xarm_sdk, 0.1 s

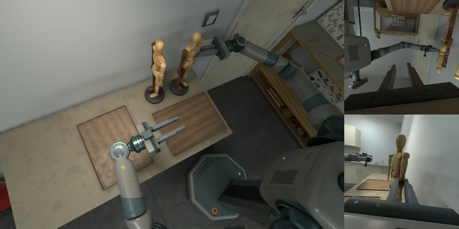R 775 -227 308, 47 88 0, 88 -47 -1, 18. L 580 162 352, -34 -94 2, 91 -34 -22, 39. Base. Camera 530 405 1028, 14 -35 -93, -73 -66 14
right.set_servo_cartesian([774.7, -227.0, 308.3, -98.1, -89.5, -19.9])
right.set_gripper_position(120)
left.set_servo_cartesian([580.4, 161.9, 352.0, -84.6, 77.1, 165.1])
left.set_gripper_position(258)
base.move(0.0, 0.0, 0.0)

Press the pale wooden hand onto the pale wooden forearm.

right.set_servo_cartesian([774.2, -226.4, 309.3, -56.5, -89.3, -61.5])
right.set_gripper_position(113)
left.set_servo_cartesian([580.2, 162.2, 351.9, -84.6, 77.1, 165.1])
